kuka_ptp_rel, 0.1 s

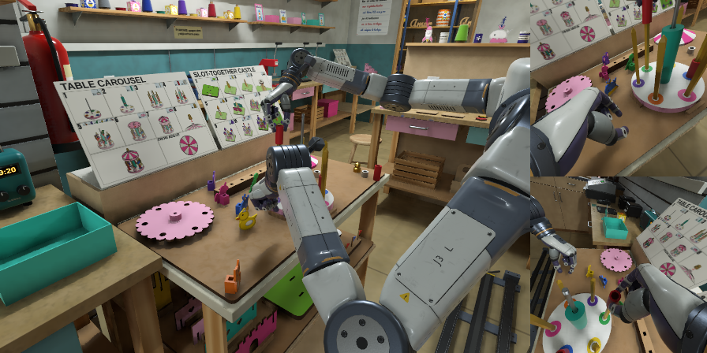R joints 83 14 -61 51 101 -80 -18, 652 -1 236, -33 20 -92, 51 86 1, 10, tips 15 28 124, 15 61 126, 7 45 62, -10 42 56, -22 42 51. L joints 20 43 -18 120 54 -75 34, 504 188 88, -6 -36 -93, -98 18 0, 11, tips 15 -28 125, 15 -65 126, 6 -43 74, -10 -40 66, -22 -39 59. Torso joints 656. Base. Camera 106 754 471, 57 -72 -39, -78 -62 0

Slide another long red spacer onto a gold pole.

R: PTP_REL {A1 -1.30, A2 0.12, A3 -0.03, A4 0.23, A5 -0.47, A6 0.81, A7 -0.64}
R: GRIP(0.0)
L: PTP_REL {A1 0.06, A2 -0.05, A3 -0.06, A4 -0.07, A5 -0.02, A6 -0.02, A7 -0.01}
L: GRIP(10.6)
